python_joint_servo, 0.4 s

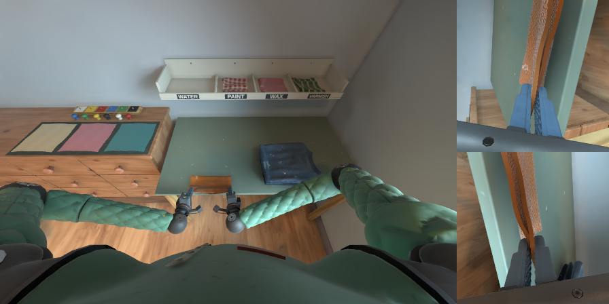R joints 48 29 -119 116 -33 -92 18, 493 -7 804, 91 11 -40, 39 10 91, 7. L joints 43 53 -114 122 -44 -77 22, 489 210 804, 91 -10 -41, -40 9 -91, 7. Torso joints 869. Base. Head 0 52. Camera 136 3 1621, 61 0 -79, 0 -100 0
right.servo_j([0.837, 0.511, -2.069, 2.029, -0.576, -1.605, 0.323])
right.gripper.move(0.007)
left.servo_j([0.751, 0.930, -1.989, 2.122, -0.774, -1.336, 0.381])
left.gripper.move(0.007)
torso.move(0.869)
base.move(0.000, 0.000, 0.000)
head.move(0.000, 0.906)

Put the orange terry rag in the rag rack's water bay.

right.servo_j([0.923, 0.556, -1.978, 2.148, -0.269, -1.529, 0.240])
left.servo_j([0.890, 0.992, -1.968, 2.249, -0.429, -1.236, 0.253])
torso.move(0.867)
